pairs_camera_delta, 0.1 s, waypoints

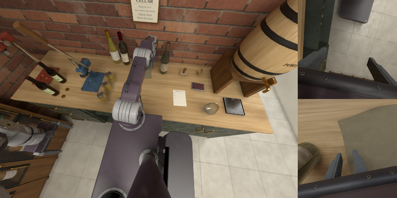R 19 -294 926, 0 42 91, -100 4 -1, 28. L -456 214 534, 0 42 91, -13 90 -42, 110. Camera 758, 0 -42 -91

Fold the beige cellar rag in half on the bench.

R: position x=+1 y=+11 z=+28 rotation rx=+0.7 ry=+0.0 rz=+0.0 | L: position x=-1 y=+0 z=+0
